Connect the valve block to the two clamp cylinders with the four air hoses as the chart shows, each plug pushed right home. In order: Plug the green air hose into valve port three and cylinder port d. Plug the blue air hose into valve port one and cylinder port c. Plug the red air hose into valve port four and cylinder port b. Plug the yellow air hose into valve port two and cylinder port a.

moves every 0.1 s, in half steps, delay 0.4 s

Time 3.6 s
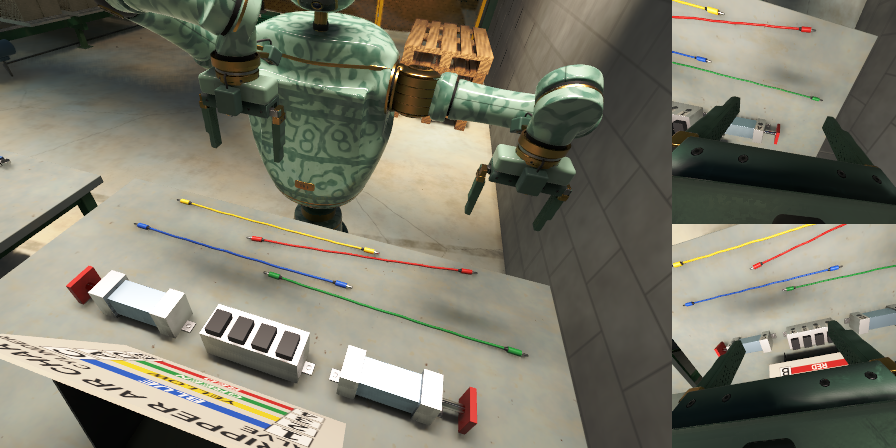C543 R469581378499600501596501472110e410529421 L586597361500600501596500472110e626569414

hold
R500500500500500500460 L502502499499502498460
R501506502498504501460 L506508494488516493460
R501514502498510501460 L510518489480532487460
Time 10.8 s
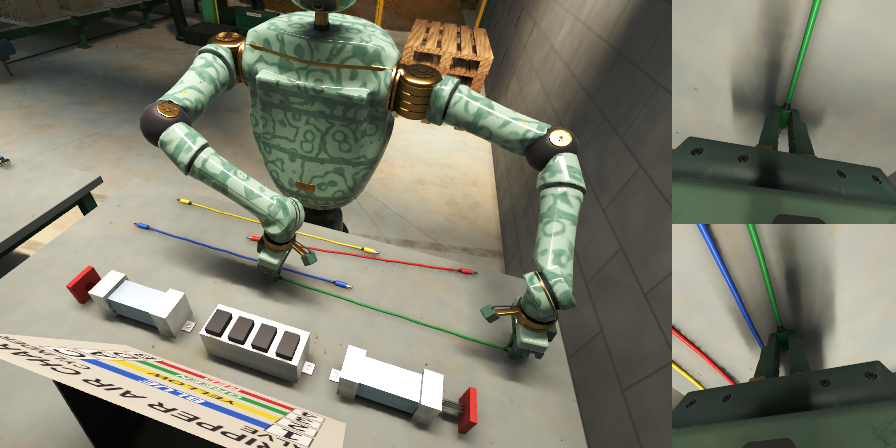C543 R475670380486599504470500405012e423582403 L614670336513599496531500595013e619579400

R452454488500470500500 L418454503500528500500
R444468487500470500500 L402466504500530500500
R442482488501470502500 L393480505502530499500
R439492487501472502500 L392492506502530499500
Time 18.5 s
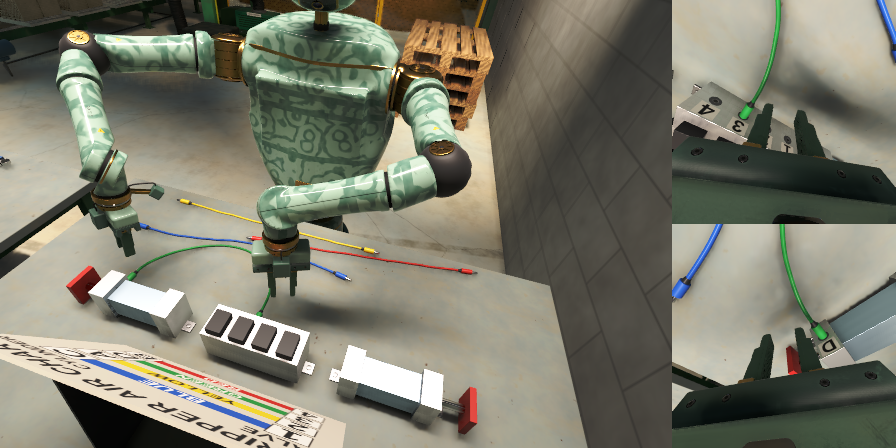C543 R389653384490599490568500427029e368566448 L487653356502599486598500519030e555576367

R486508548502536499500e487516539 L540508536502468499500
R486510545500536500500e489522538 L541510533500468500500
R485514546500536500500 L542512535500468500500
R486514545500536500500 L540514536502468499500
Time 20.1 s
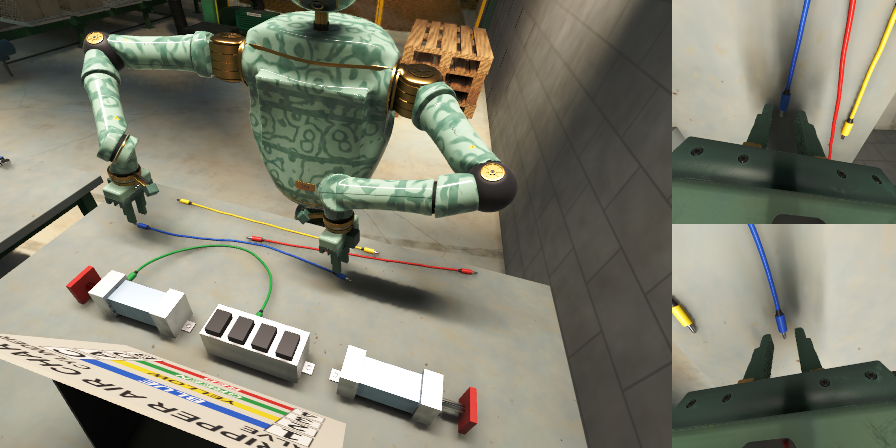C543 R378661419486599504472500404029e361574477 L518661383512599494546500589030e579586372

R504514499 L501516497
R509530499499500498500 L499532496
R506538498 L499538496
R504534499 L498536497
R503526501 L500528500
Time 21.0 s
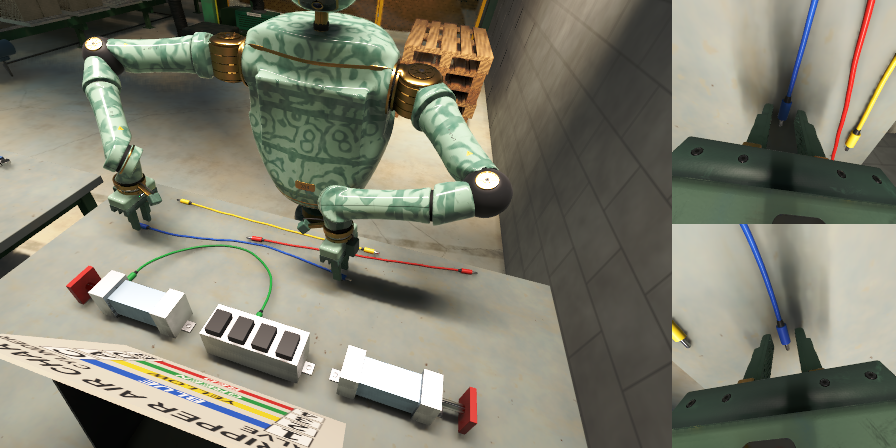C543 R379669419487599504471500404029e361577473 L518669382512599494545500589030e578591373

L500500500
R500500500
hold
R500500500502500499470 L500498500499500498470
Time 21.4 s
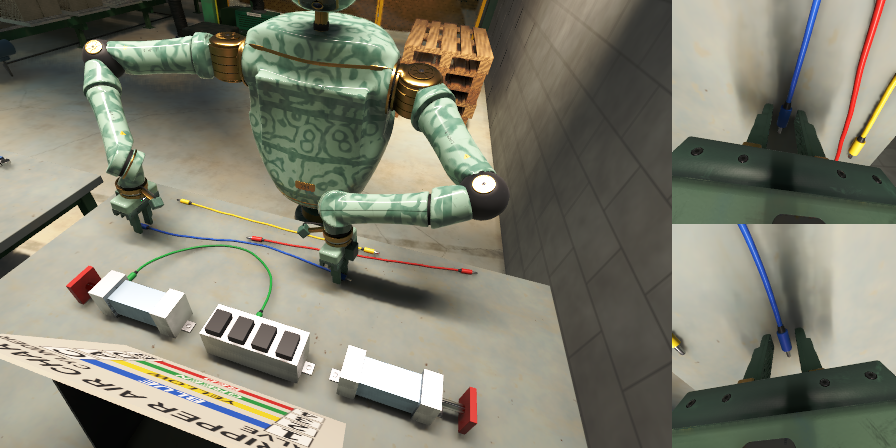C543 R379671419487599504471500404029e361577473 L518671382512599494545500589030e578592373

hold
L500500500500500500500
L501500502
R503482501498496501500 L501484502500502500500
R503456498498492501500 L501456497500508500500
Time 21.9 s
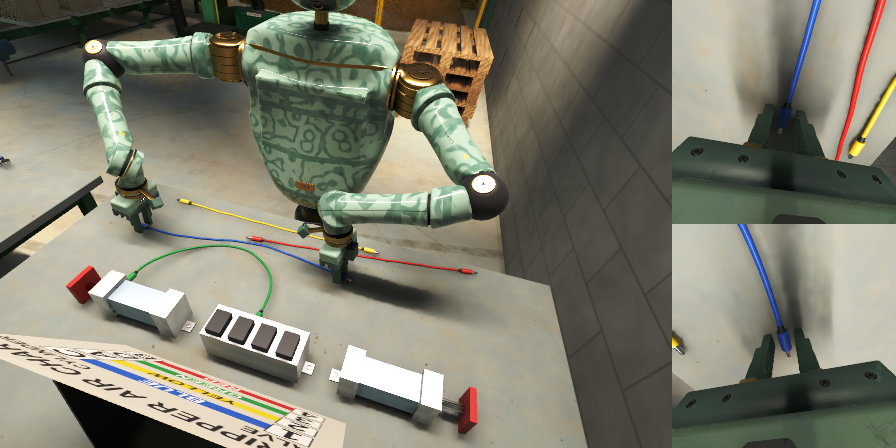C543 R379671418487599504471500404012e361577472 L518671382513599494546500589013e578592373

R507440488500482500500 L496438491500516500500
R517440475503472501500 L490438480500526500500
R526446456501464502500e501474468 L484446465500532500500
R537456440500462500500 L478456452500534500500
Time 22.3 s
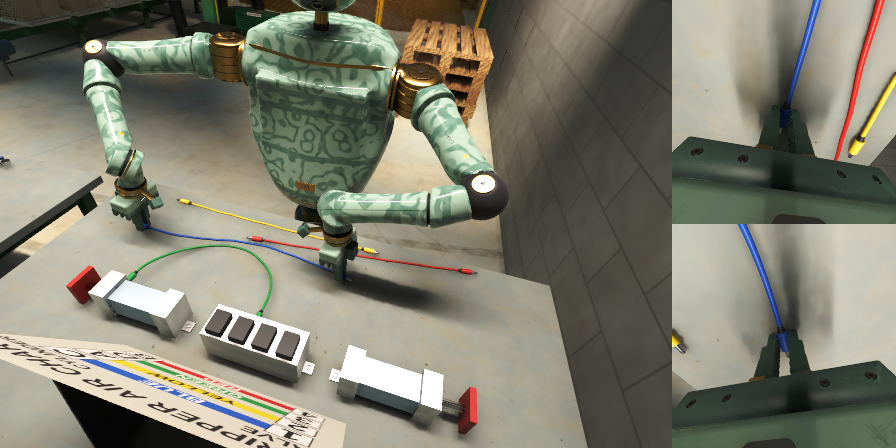C543 R379668418487599503473500404012e361576474 L518669382513599494547500588013e578589372

R546466432500462500500 L474468445500532500500
R549480429500462500500 L473480444500532500500
R551492431500462500500 L474492445500534500500
R553496432499462498500 L473496448500534500500
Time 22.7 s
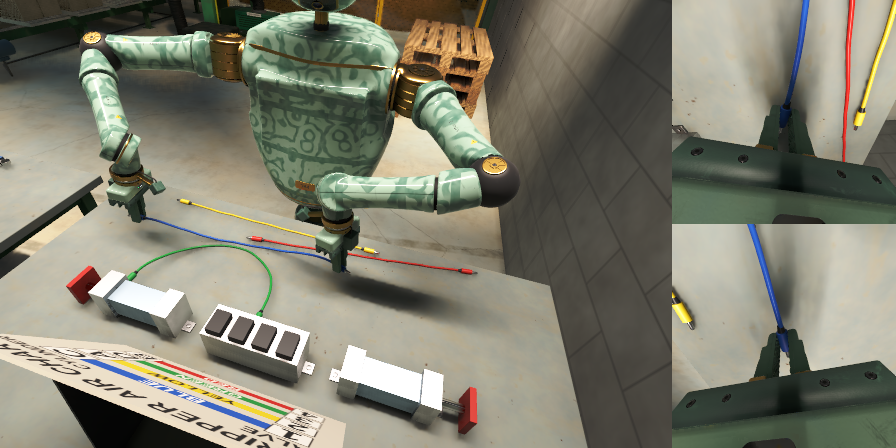C543 R384656411486599500495500400012e362571468 L515656376511599491563500577013e578580371

R554498433499462498500 L475498452498534501500
R555498438497462499500 L478500455498534501500
R555498442498462501500 L478500459500532500500
R557498444498462501500 L478498462500532500500
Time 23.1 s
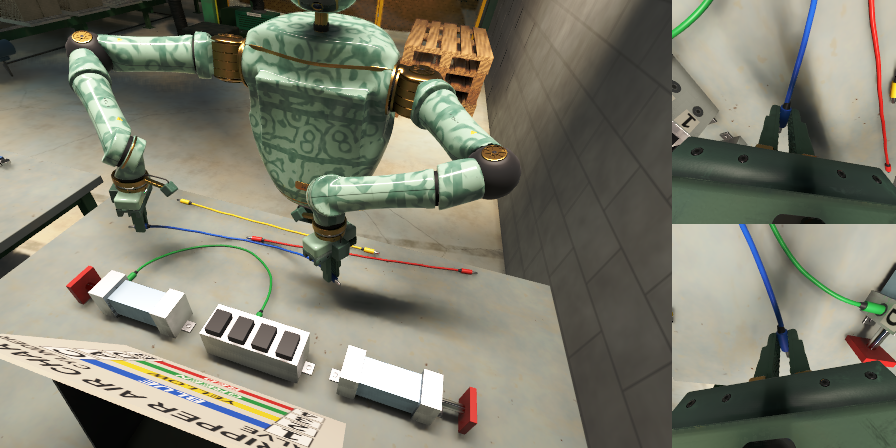C543 R394653396486599497523501403012e366569451 L509653364508599489581499559013e573576369

R558500446499462498500 L477498465498534501500
R558498450499462498500 L479498468498534501500
R559498454500462500500 L482498473500532500500
R560498456500462500500 L482500476500534500500
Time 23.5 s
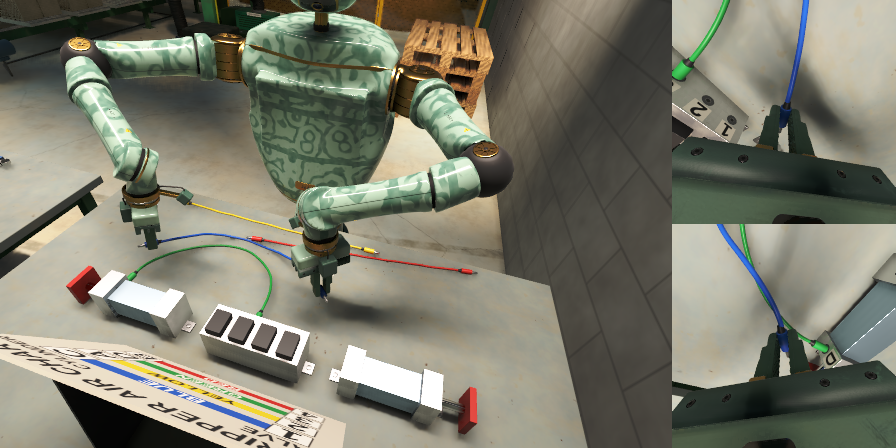C543 R406653383488599493550500413012e373569437 L504653354506599488593499537013e569575368

R559506462500462500500 L485506481498532501500
R556516468497462499500 L487516487498532501500
R550528474497462499500 L490528492500534500500
R540536481499462498500 L492538495500534500500
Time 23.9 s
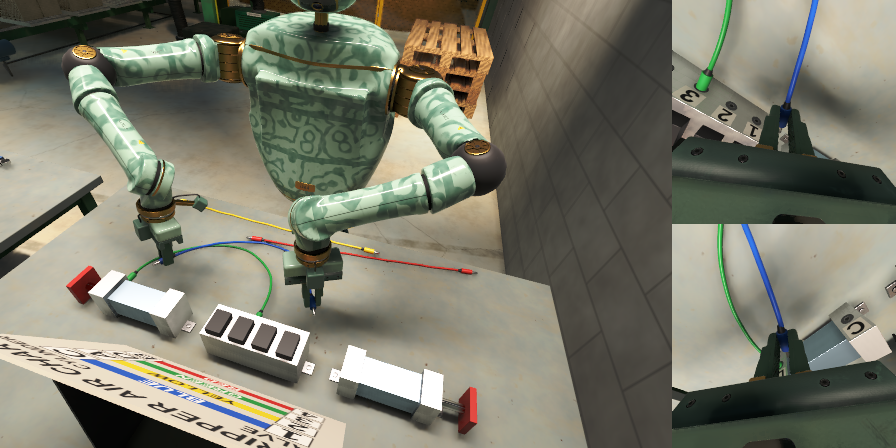C543 R419653372490599491573500431012e382569426 L500653348502599487599499513013e566574368

R528536489500466500500 L494536499500530500500
R517528496498472501500 L498528501500524500500
R509516499497482499500 L499516503498516501500
R504506502499492498500 L499506503
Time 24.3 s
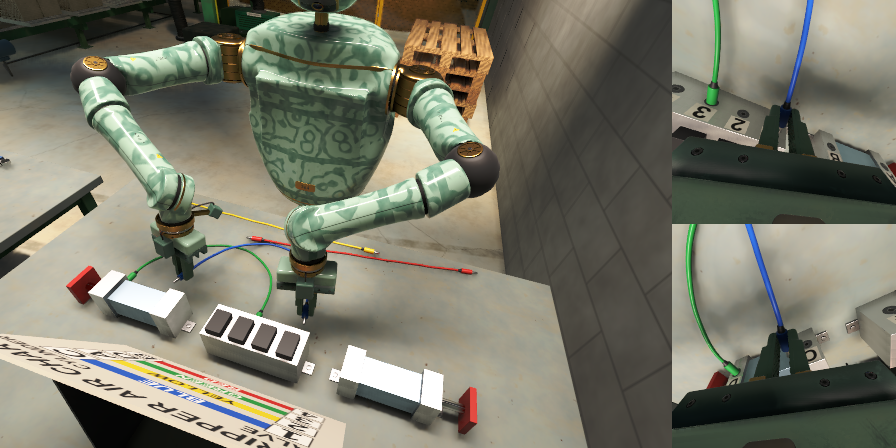C543 R430657365494599488589500455012e389573419 L498657345499599486599500487013e564577368

L500500500
hold
hold
hold
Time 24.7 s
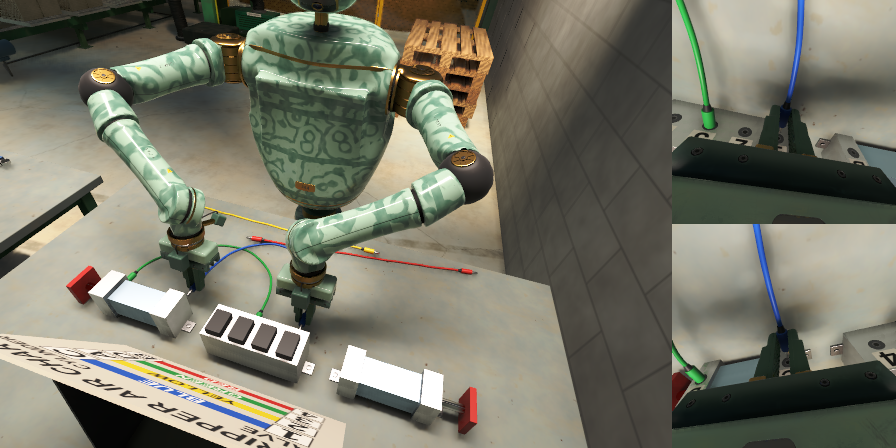C543 R434663364496599486596499471012e391575418 L497663345496599486596500472013e563579368

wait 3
R493498497503500501500 L499498496
R488498493 L501498490
R488498489503500501500 L498498487
R492500488 L497500488
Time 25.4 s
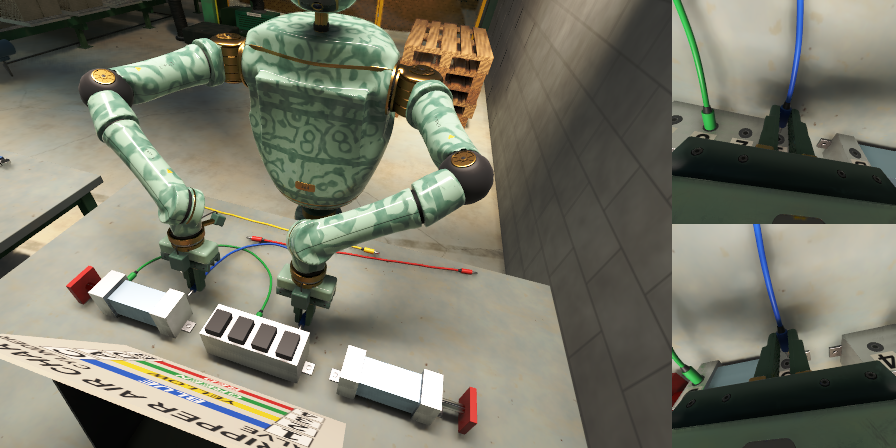C543 R434663364497599486596499472012e391575418 L497663345496599486596500472013e563579368

R495500489 L497500488
R497500488 L497500488
R496500486 L496500486
R496500483 L495500482498502501500
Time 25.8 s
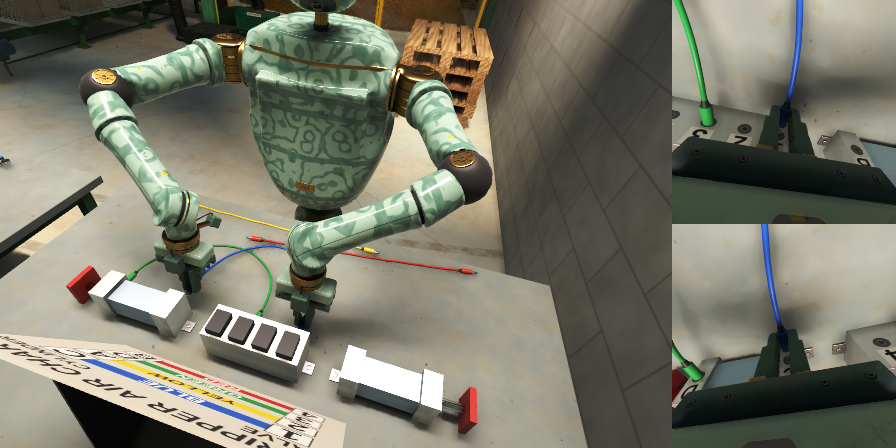C543 R432663362496599489596500472012e391575417 L497663342496599486596500472013e563579368

R492498477496500501500 L494502476497502502500
R490498471 L490502471
R490498471 L491500472496500501500
R489498469 L491502468
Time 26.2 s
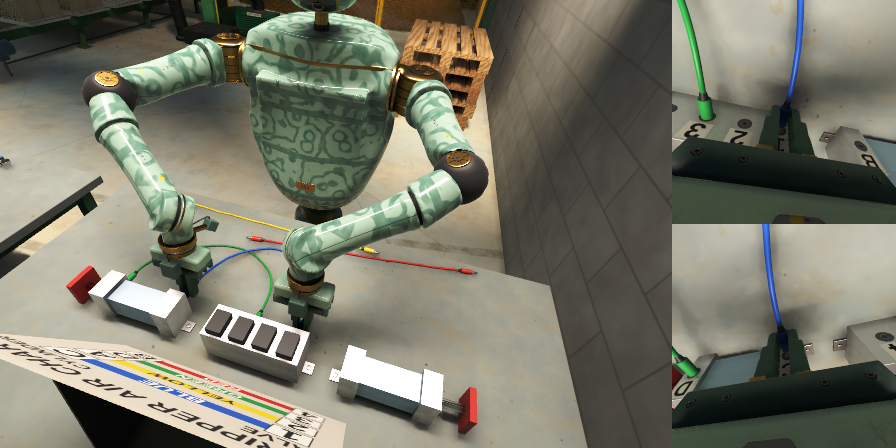C543 R431663360496599489596500472012e393576416 L496663340496599487596500471013e561579367

R489500469 L490502471
R493498478 L492502477
R496498486 L496502486497500502500
R498498497496500501500 L499500496
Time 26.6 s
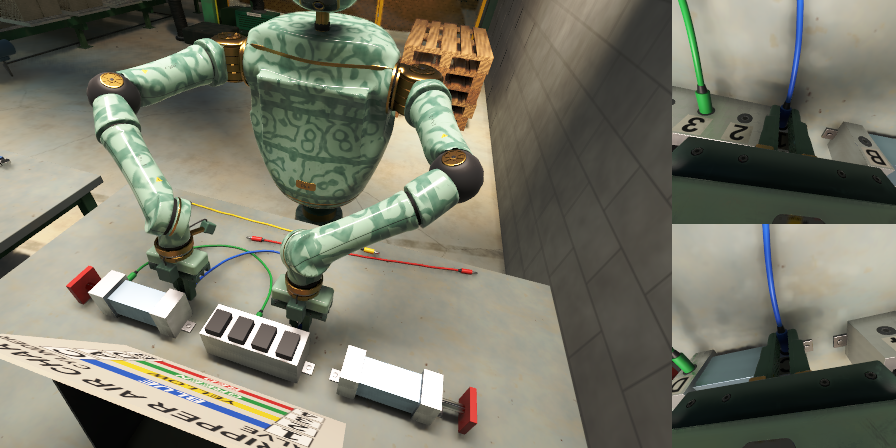C543 R430663357497599490596500472012e394577415 L495663337497599487596500472013e559580368

R499498498498500501500
L499500496498500501500
hold
hold
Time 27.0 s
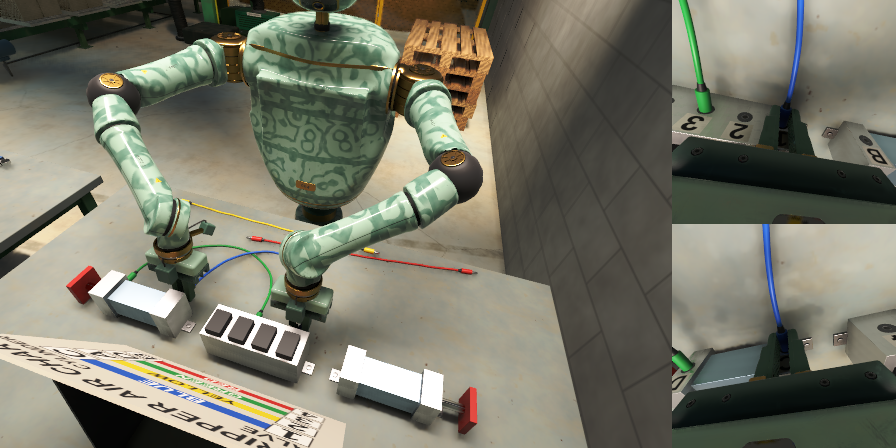C543 R430663357497599489596500472012e394576416 L495663337496599486596500472013e560580367

R498498497498500501517 L499500496498500501517
hold
hold
hold
R502486503 L501488502
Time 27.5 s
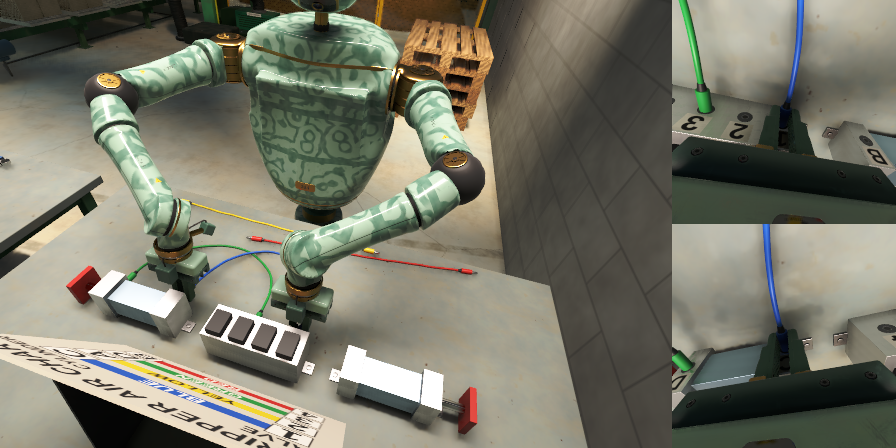C543 R430663357496599489596500472012e394576416 L495663337496599486596500471013e560580367

R502466503499502498500 L504468502500498500500e510488501
R504456507499508498500 L513454508500490500500
R508460516500516500500 L530456516500480500500
R513470527501524502500 L550470525500472500500
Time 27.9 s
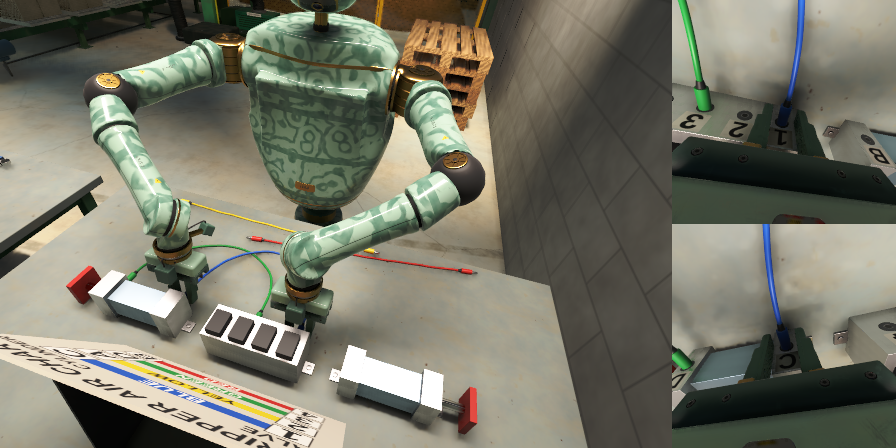C543 R430663357496599488596501472029e394575416 L495663337496599486596500471030e560579367

R517484534500528500500 L567484533500466500500
R521494539500530500500 L578496540502464499500
R523498542502530499500 L582498542502464499500
R524498544500530500500 L586498544502464499500
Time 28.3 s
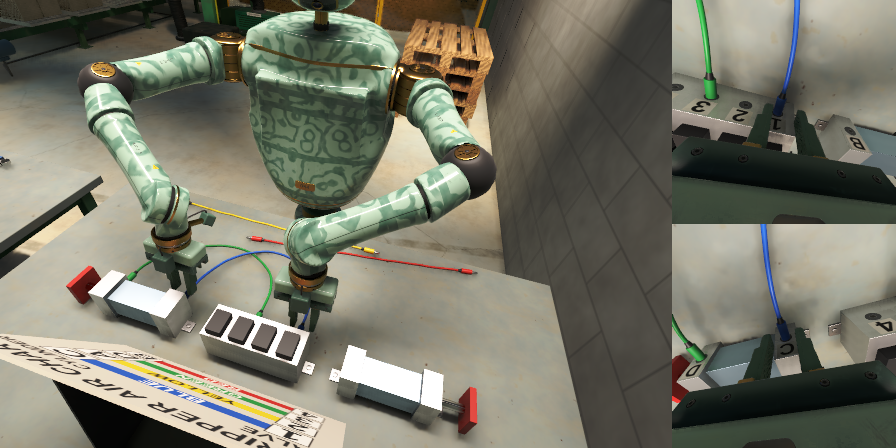C543 R431654359495599488593500464029e392570417 L500654339497599485598500481030e568574368

R522500545500530500500 L588500543502462499500
R522500545500530500500 L588500543502462499500
R523500547502530499500 L589500545502464499500
R525500546500530500500 L589500545502464499500
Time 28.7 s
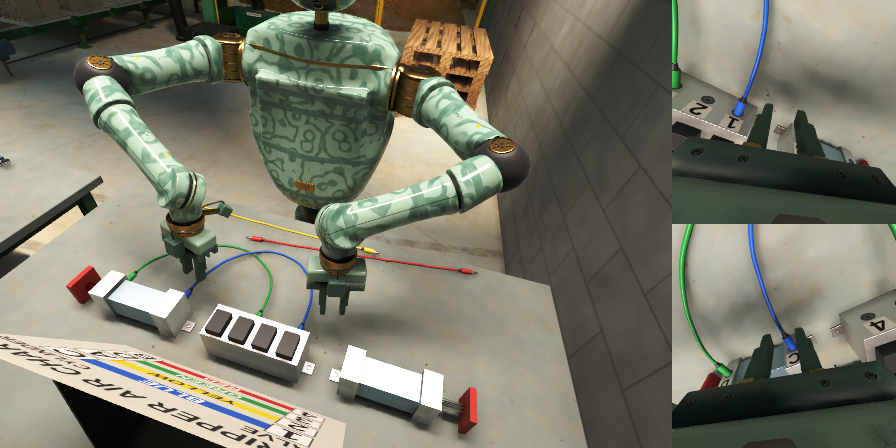C543 R436653367493599489583500444029e390569418 L516653347501599485600500508030e584573373

R524500544500530500500 L587502546499464498500
R524502544502530499500 L586504544499464498500
R522504545502530499500 L588504543502462499500
R522508545501530502500 L588506543502462499500
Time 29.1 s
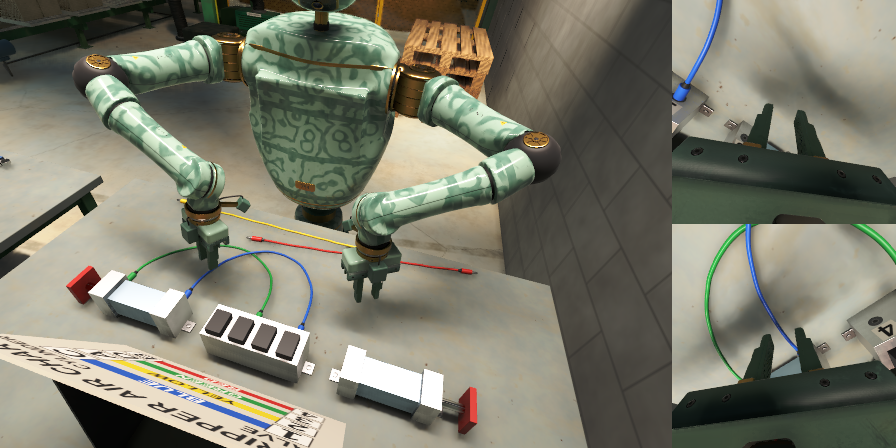C543 R440653377491599491568500426029e390569418 L535653357505599487594500535030e601573382

R524510544501528502500 L586510544502464499500
R524512544500530500500 L586512544502464499500
R522512545500530500500 L586514544500464500500
R522514545500530500500 L586514544500464500500
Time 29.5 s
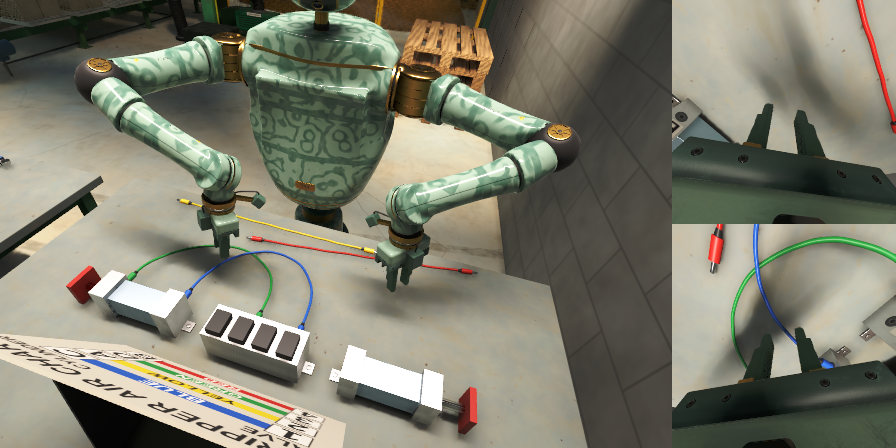C543 R445654387489599493549500413029e391571418 L554654366508599488580500560030e616574396

R522514545500530500500 L586514544500464500500
R522514545500530500500 L586514544502464499500
R522512545500530500500 L585512542502464499500e523502597
R523512542502528499500 L581510540499464498500e517504592
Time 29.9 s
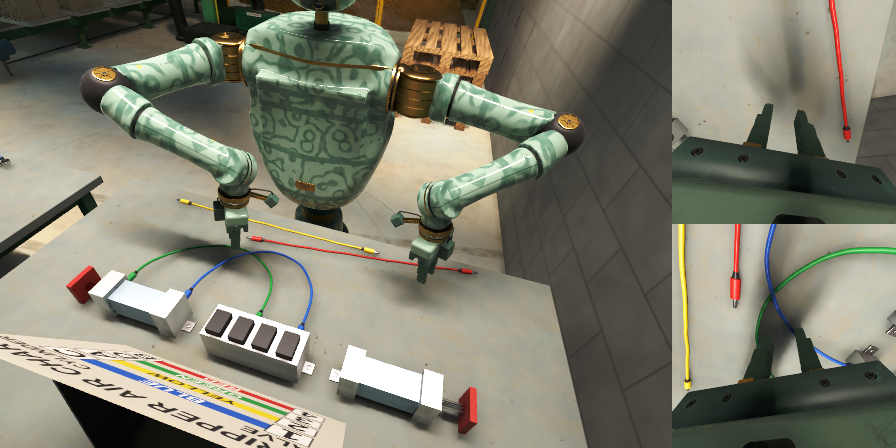C543 R450656396487599496529500404029e393576416 L573657376511599491561500579030e627576415

R521510539502528499500 L575508537499464498500e510502584
R516506532500528500500 L561506532500466500500
R511506524501524502500 L546506523502472499500
R506504513501514502500 L525502512502482499500
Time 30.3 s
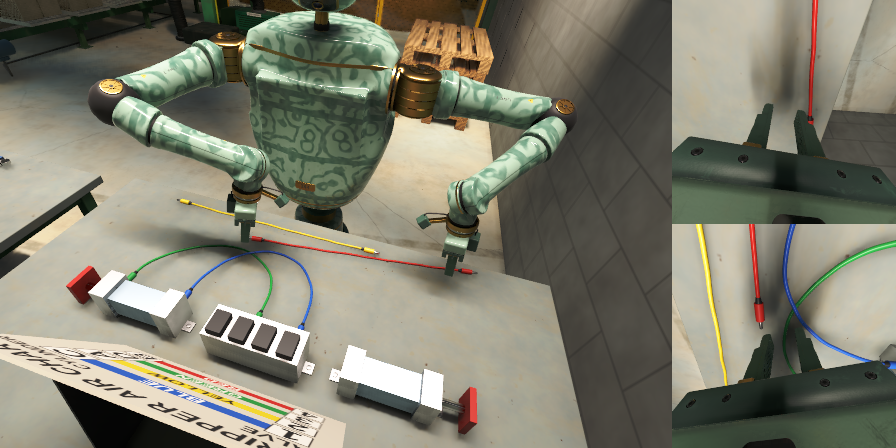C543 R455659406486599499506500400029e395581415 L591659386513599495538500593030e633576437

R503502505500506500500 L510500505
hold
hold
hold
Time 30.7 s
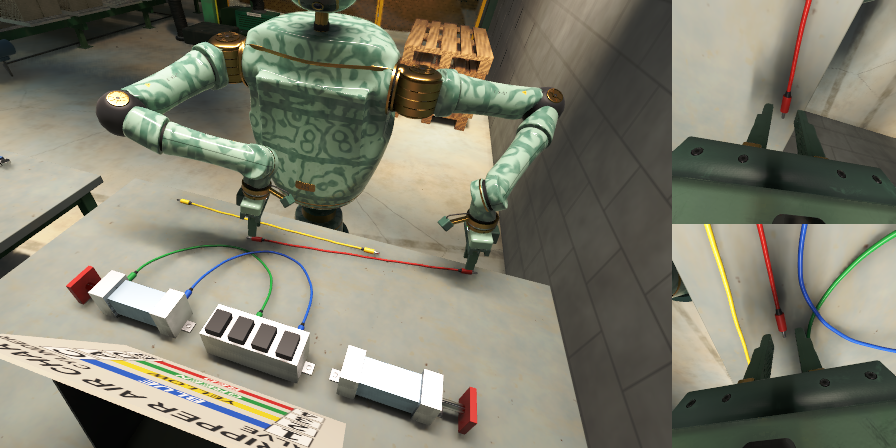C543 R458661412486599502488500401029e397585415 L603661392514599498516500599030e633576447

R502514499 L498516497
R503530498 L497532495e501496473
R501536497 L498538497e499488462
R499534498 L500536500e499488465
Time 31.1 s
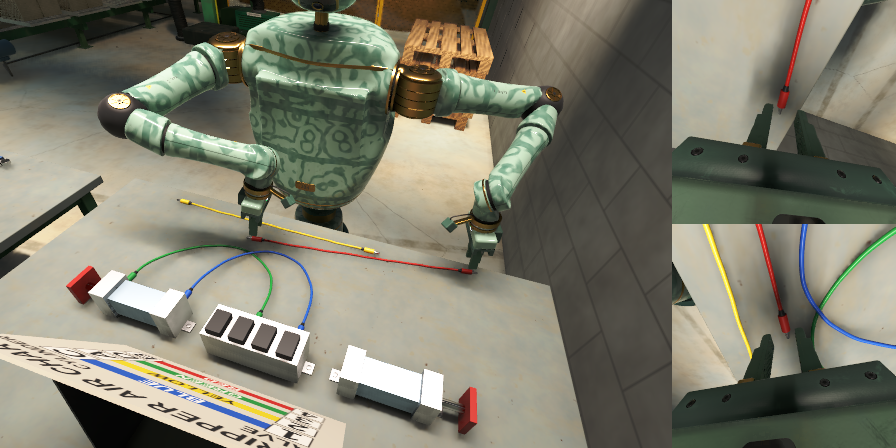C543 R459661412486599502486500401029e397585415 L604661392514599499514499599030e633576447

R500526500 L498528501
R501518502 L498518501
L498508501498500501500
R500502500
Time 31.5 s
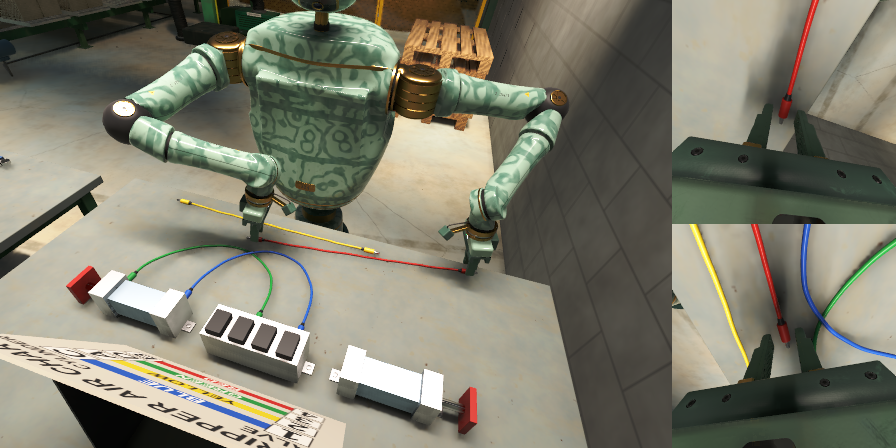C543 R459668412486599502486500401029e398590415 L604669392514599499514499599030e633574440

hold
L500498500
R500500500500500500470 L500498500500500500470
hold
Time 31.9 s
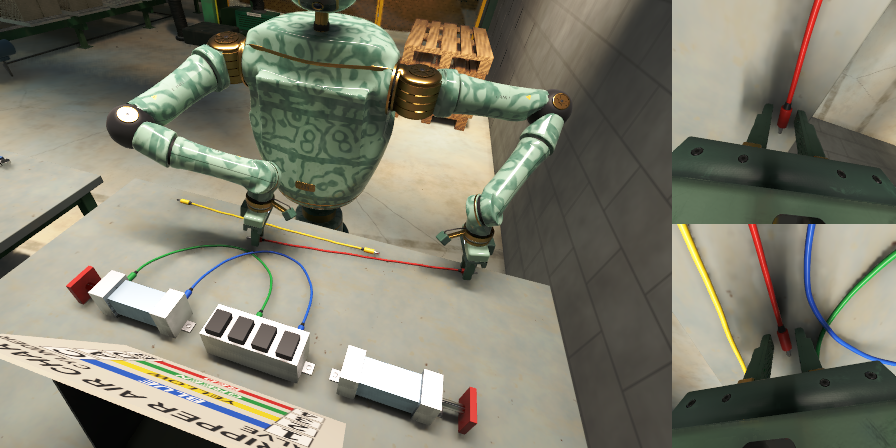C543 R459671412486599502486500401029e399591415 L603671392514599498514500599030e633575438

hold
hold
R500494500 L500496500
R499470498500496500500 L499470498500504500500
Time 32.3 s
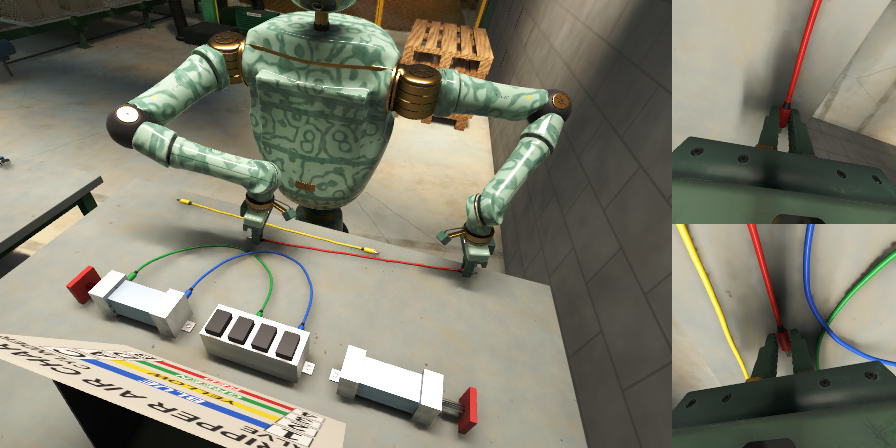C543 R459671412486599502486500401012e399591415 L603671392514599498514500599013e633575439

R499446496500490500500 L494444494500512500500
R499438484500482500500 L481438482499522498500
R498444468500474500500 L467444464501530497500
R496454450500472500500 L449452445502536499500
R496462438500472500500 L438460431500536500500
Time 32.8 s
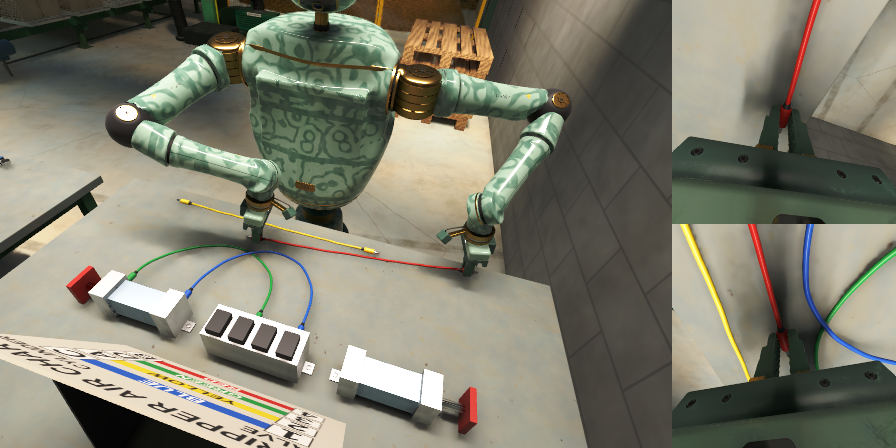C543 R459666411486599501489500401012e398587414 L603667391513599498516500599013e633573442

R495474434500472500500 L430474426500534500500
R497486433500470500500 L426486427500536500500
R498494435500470500500 L427494428500536500500
R499498436498472501500 L429498432498536501500
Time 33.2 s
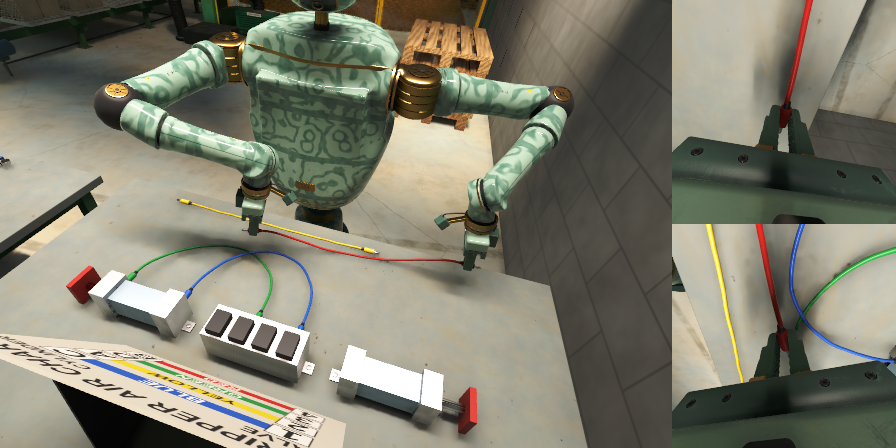C543 R459655403486599499507500400012e398577413 L595655382513599495539500592013e632573432

R499500441498472501500 L430498436498534501500e459506419
R502498444499472498500 L430498441498534501500e456502426
R500498445499470498500 L431498442498536501500e451500429
R501498447498470501500 L432500447500536500500e451502436
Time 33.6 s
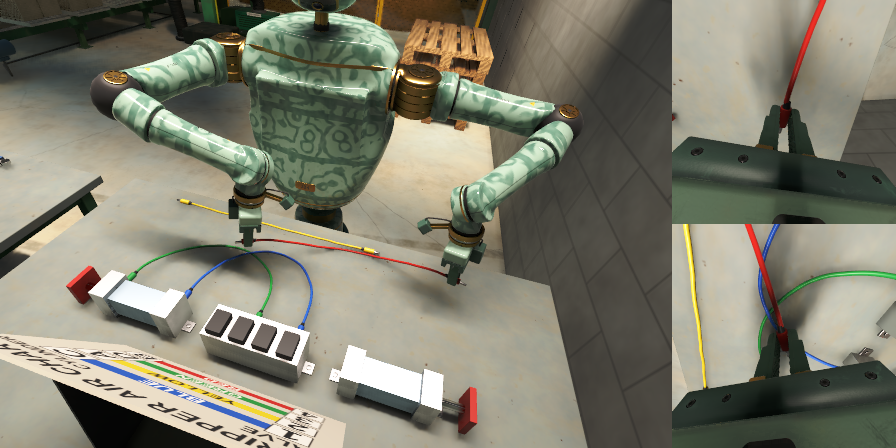C543 R458653389487599497529501404012e401573411 L579653366512599492561499579013e625576411

R503498450498472501500 L435498452500534500500
R504498455500472500500 L436500456498536501500
R503500457499472498500 L438498459498536501500
R504500459497470499500 L438498464500534500500
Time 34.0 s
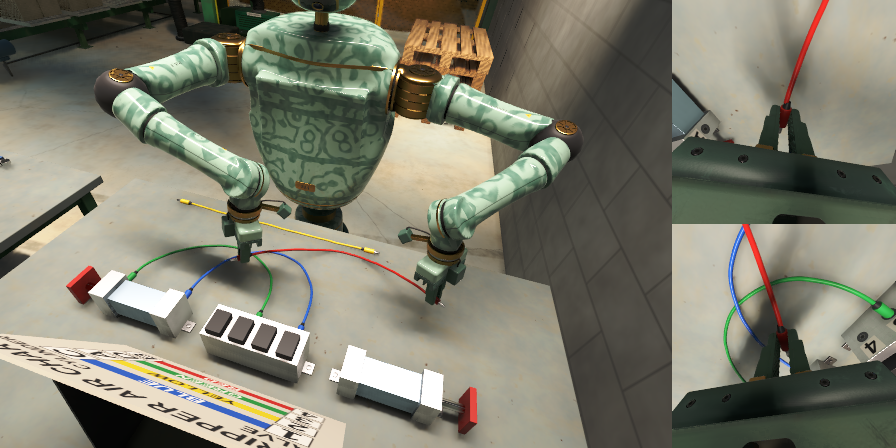C543 R458653376488599494549501413012e405571409 L564653352509599489580499560013e615577395

R508500464498470501500 L440498470500534500500
R507498467500472500500 L440498474498536501500
R509498470500472500500 L444500480498534501500
R510502475499472498500 L444502484498534501500
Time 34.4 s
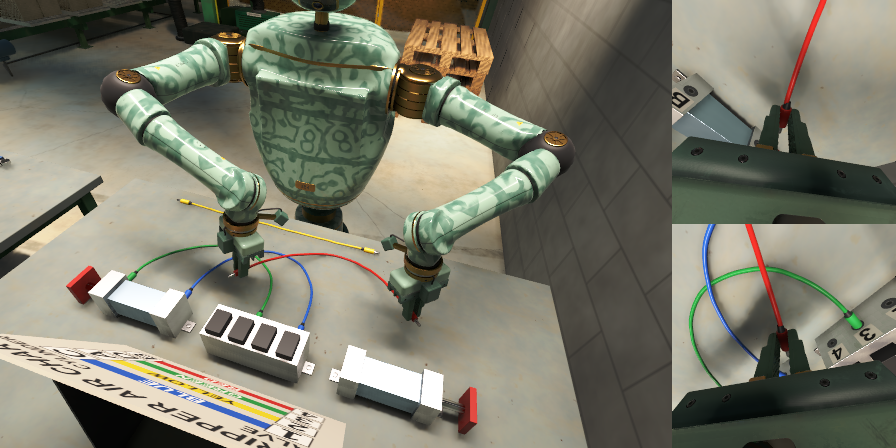C543 R459653366490599491567500425012e409571407 L551653343506599487593499537013e605577385

R510512479499472498500 L449510488501536502500
R511522483498472501500 L455522493500536500500
R510532489498470501500 L464534500500534500500
R508536495500472500500 L475538502498532501500
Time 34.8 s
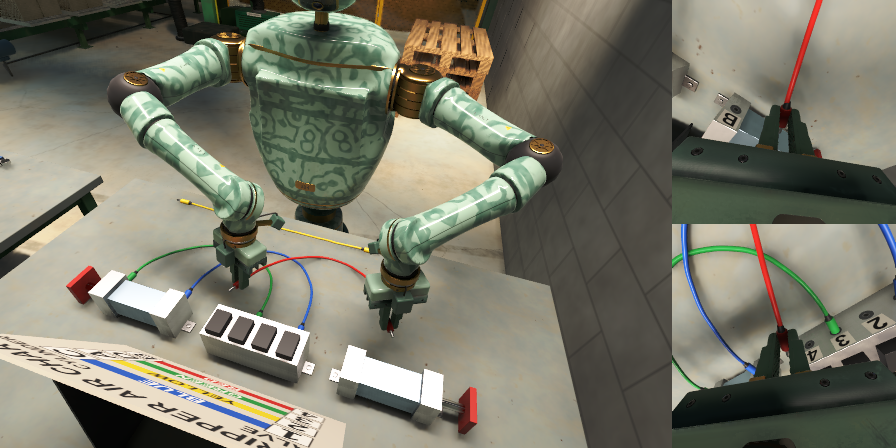C543 R461653359492599489581501442012e412572406 L538653337502599486599499512013e596577378

R505532497500476500500 L485532503498528501500
R502524499500482500500 L491522504500524500500
R501510502499490498500 L497510502
hold
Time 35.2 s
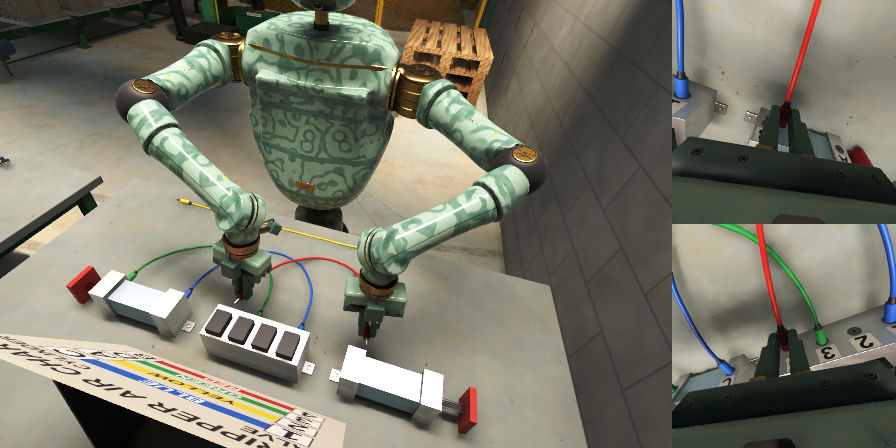C543 R463659356494599488592500461012e415576405 L529659335498599487599499485013e589581375

hold
hold
R493498497 L499498496
R487498492501500502500 L499498491
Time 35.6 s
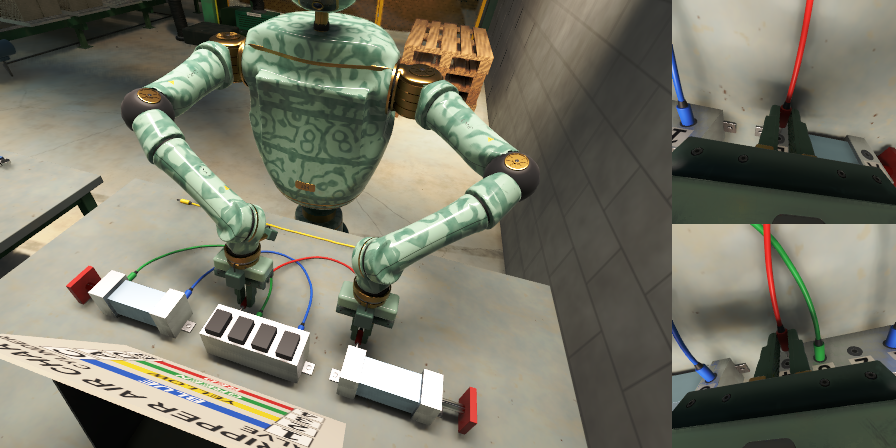C543 R464663355496599487596500472012e415578405 L527663336497599487596499472013e588582375

R488498489 L498498489501502502500
R492498488 L498500489
R497498488 L497500488
R496500486 L497498488
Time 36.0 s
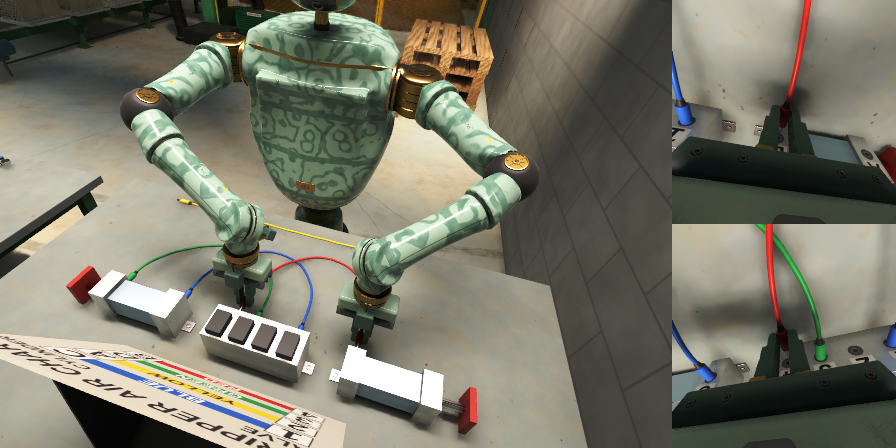C543 R462663354496599487596500472012e415578405 L527663335497599487596500472013e588582375

R495500484 L496500486497500499500
R495500484497500499500 L495500484
R493500478496500501500 L493500478
R490500471 L490500471497500502500
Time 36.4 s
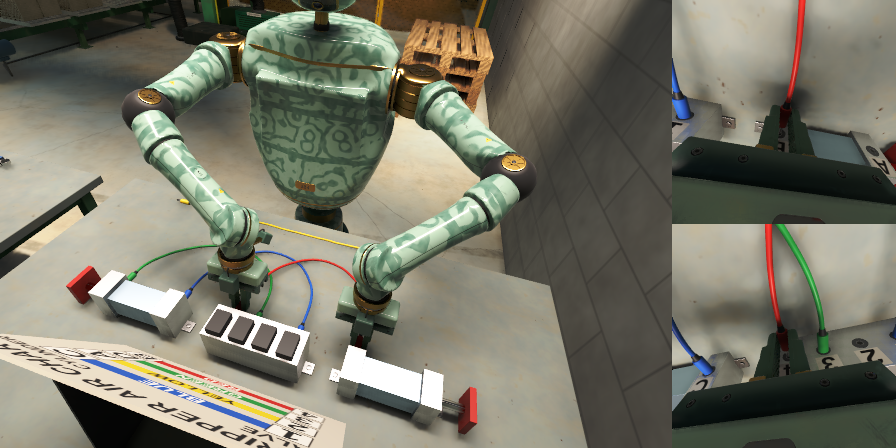C543 R461663351496599488596501472012e416578405 L527663332496599487596500471013e586582374

R490500471497500502500 L490500471
R490500466 L491500468
R489500469 L490500471
R492500477 L493500478494500502500
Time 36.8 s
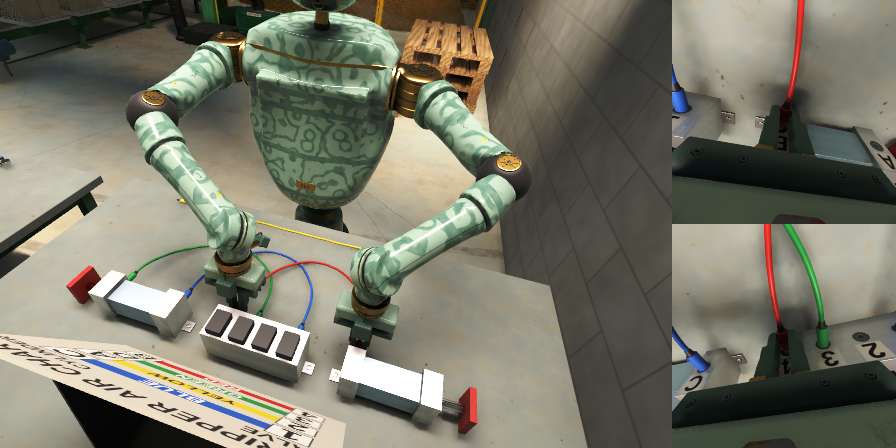C543 R461663349496599488596500472012e418579404 L526663330496599487596500472013e584583373

R496500486 L496500486496500501500
R497500495496500501500 L499500496
R498500497497500499500 L499500498
R498500497 L498500497498500501500
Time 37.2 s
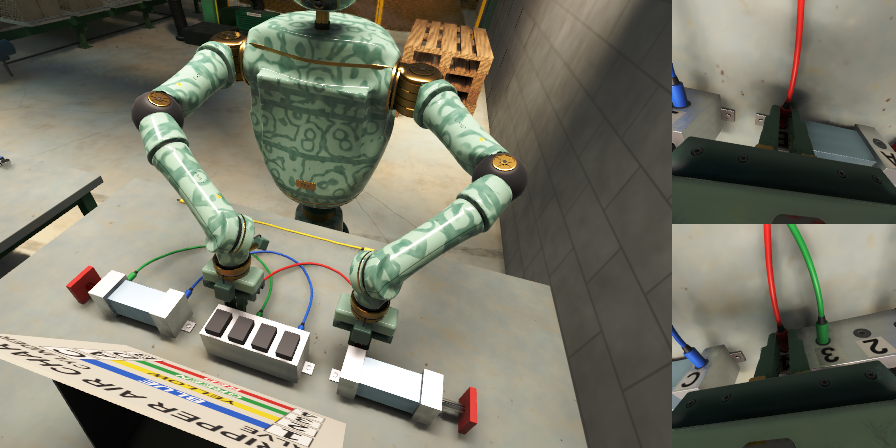C543 R460663348496599488596501472012e419580404 L526663329496599487596500472013e583583373

L498500497
hold
R498500497500500500517 L498500497498500501517
hold
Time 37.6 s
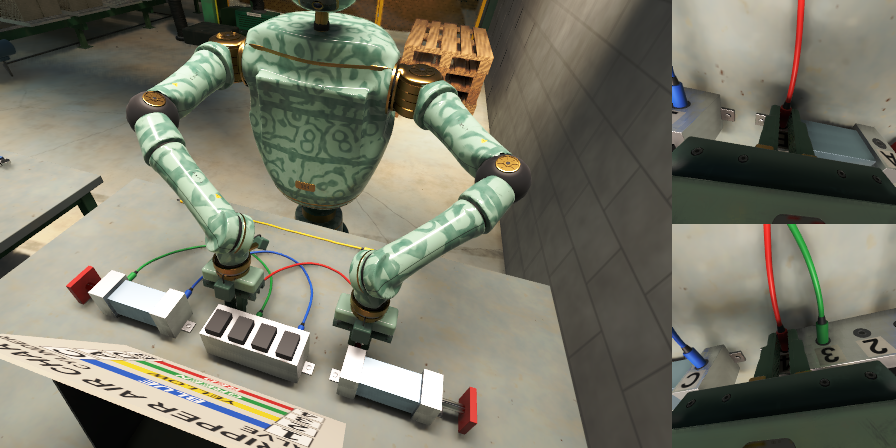C543 R460663348496599487596500472012e418579404 L526663329496599487596500472013e584583373

hold
hold
R498494501 L501494502
R497476502498502501500 L502476503
R495460508500504500500e482478505 L499458506500496500500
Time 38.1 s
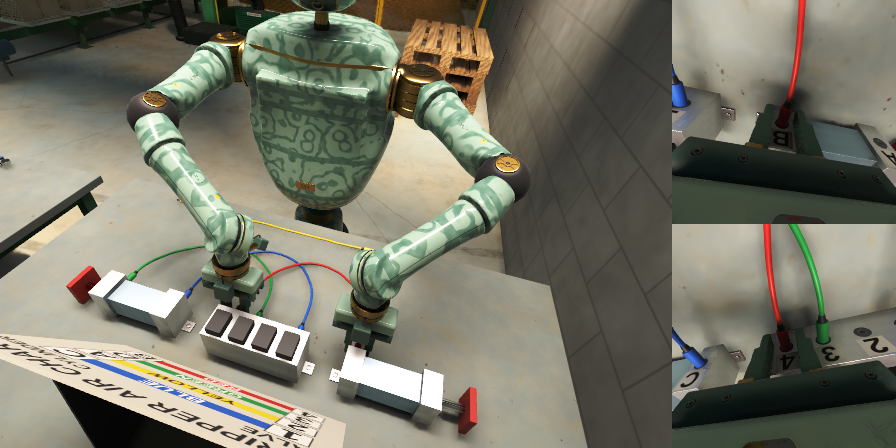C543 R460663348496599487596500472029e418579404 L525663328496599487596500472030e584583373

R484458523500512500500 L497456517500486500500
R467464538500522500500 L494464530500478500500
R451478556500530500500 L492476546500472500500
R439490568500532500500 L488488555502468499500
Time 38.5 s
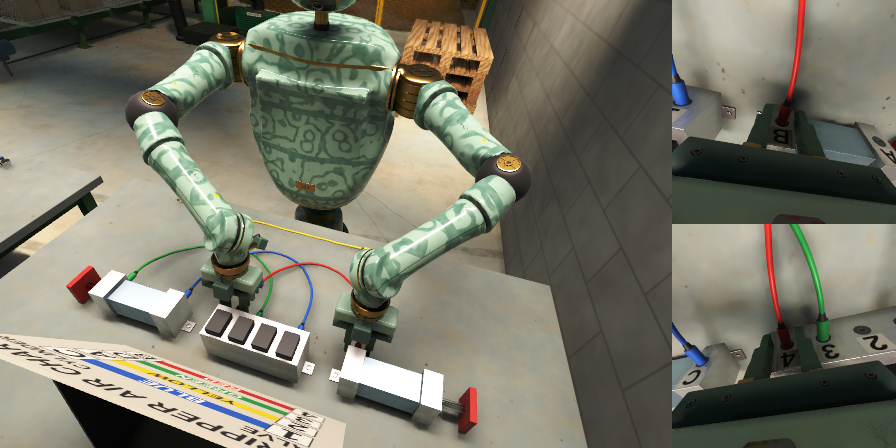C543 R459660348496599487596500471029e416577405 L525660328496599486596500472030e585580373

R432496578502534499500 L487496561502466499500
R426500584502534499500 L488500565500466500500
R427502586503534501500 L488500565500468500500
R427500586503534501500 L486500566501468502500
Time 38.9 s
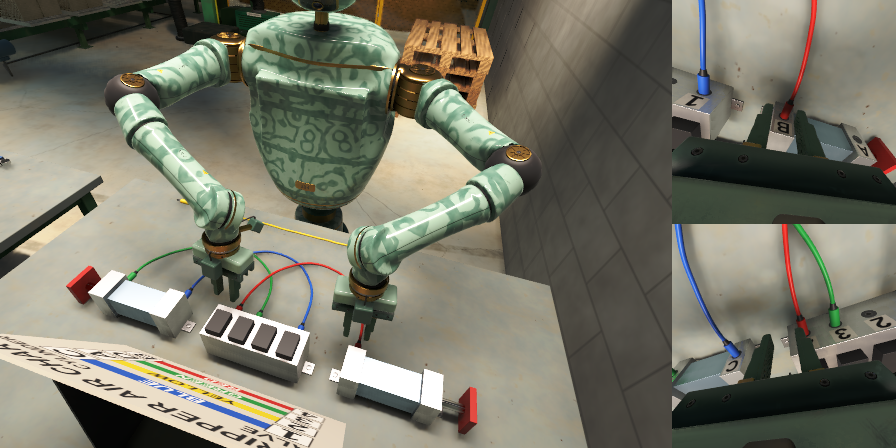C543 R451653357493599487589500455029e403571410 L524653336498599486599500489030e587578374

R426500584501534502500 L486500566503468501500
R424500585501534502500 L486500566502466499500
R424500585502534499500 L488498565500466500500
R425502587502534499500 L488500565500466500500
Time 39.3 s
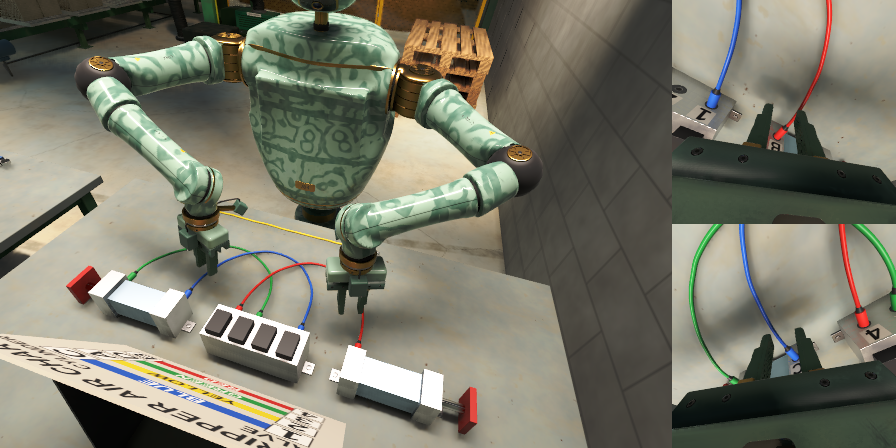C543 R436653374491599489575500434029e386569422 L521653349502599486599500514030e587579374

R425504587501534502500 L486502566500466500500
R424504585501534502500 L486504566502468499500
R424506585503534501500 L488506565502468499500
R425506587503534501500 L486506566500466500500
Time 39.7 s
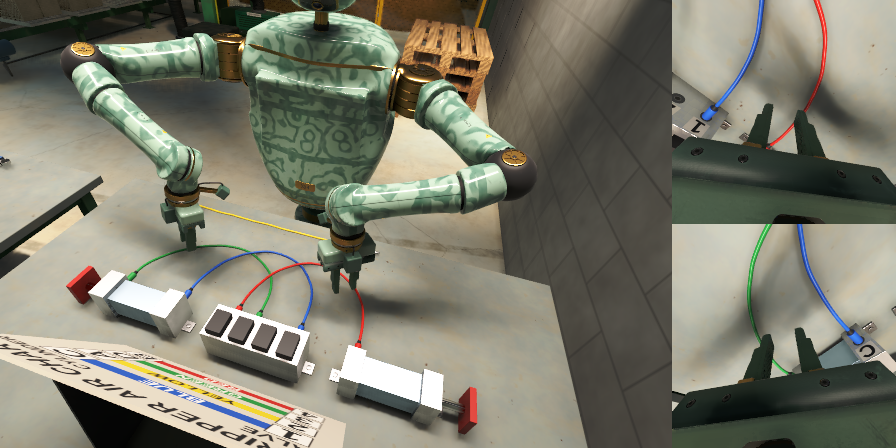C543 R420653392489599492556499417029e372568440 L518653364505599487592501539030e584581373

R427506586501532502500 L488506565501466502500
R426508584501534502500e486528629 L488506565501468502500
R424508585501534502500 L486506566500468500500
R424510585501534502500 L485506565500466500500
